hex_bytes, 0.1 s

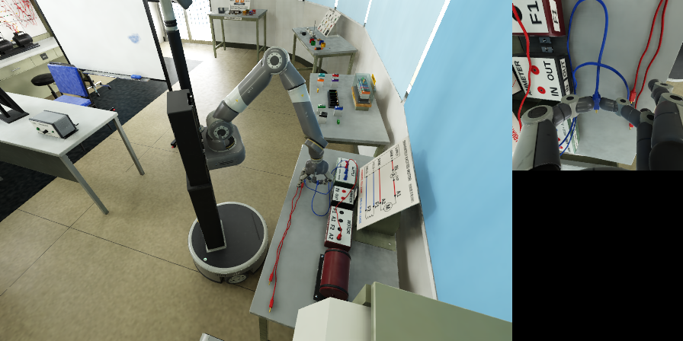R 304 969 885, 18 98 2, -92 16 35, 7, tips 0 -18 157, 30 95 176, 0 12 159, -30 95 176. Base. Camera 1062, -2 70 71, 100 3 0

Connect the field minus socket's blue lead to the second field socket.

8A77A07D4846874748FFF8008008008008008008007F37FF800800800800800800
